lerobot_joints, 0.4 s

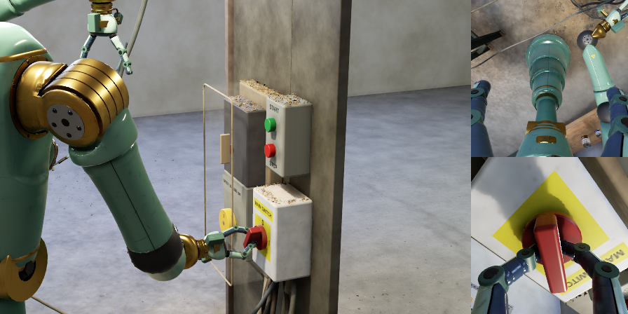R joints 21 12 -39 59 -74 -73 63, 463 -240 931, 71 -71 0, 54 55 64, 7, tips 0 -8 95, 0 10 96. L joints 106 20 -77 95 -75 106 -12, 358 7 1269, 0 0 -100, 0 -100 0, 83, tips 0 50 96, 0 -49 97. Torso joints 529. Camera -836 -761 1549, 88 37 -31, 39 -92 0
{"right_j1.pos": 20.6, "right_j2.pos": 12.3, "right_j3.pos": -39.3, "right_j4.pos": 58.6, "right_j5.pos": -74.1, "right_j6.pos": -73.0, "right_j7.pos": 62.8, "right_grip.pos": 9, "right_thumb_x.pos": 0.0, "right_thumb_y.pos": -7.6, "right_thumb_z.pos": 95.3, "right_index_x.pos": 0.0, "right_index_y.pos": 10.4, "right_index_z.pos": 96.5, "left_j1.pos": 105.6, "left_j2.pos": 19.9, "left_j3.pos": -76.9, "left_j4.pos": 94.6, "left_j5.pos": -74.8, "left_j6.pos": 106.4, "left_j7.pos": -11.6, "left_grip.pos": 100, "left_thumb_x.pos": 0.0, "left_thumb_y.pos": 49.7, "left_thumb_z.pos": 96.4, "left_index_x.pos": 0.0, "left_index_y.pos": -49.3, "left_index_z.pos": 96.7, "t1.pos": 528.6}

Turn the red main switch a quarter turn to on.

{"right_j1.pos": 20.0, "right_j2.pos": 11.6, "right_j3.pos": -37.7, "right_j4.pos": 58.7, "right_j5.pos": -75.1, "right_j6.pos": -72.5, "right_j7.pos": 111.5, "right_grip.pos": 0, "right_thumb_x.pos": 0.0, "right_thumb_y.pos": 21.3, "right_thumb_z.pos": 70.4, "right_index_x.pos": 0.0, "right_index_y.pos": -28.7, "right_index_z.pos": 52.0, "left_j1.pos": 105.6, "left_j2.pos": 20.0, "left_j3.pos": -76.9, "left_j4.pos": 94.8, "left_j5.pos": -74.8, "left_j6.pos": 106.4, "left_j7.pos": -11.4, "left_grip.pos": 100, "left_thumb_x.pos": 0.0, "left_thumb_y.pos": 49.7, "left_thumb_z.pos": 96.4, "left_index_x.pos": 0.0, "left_index_y.pos": -49.3, "left_index_z.pos": 96.7, "t1.pos": 529.3}
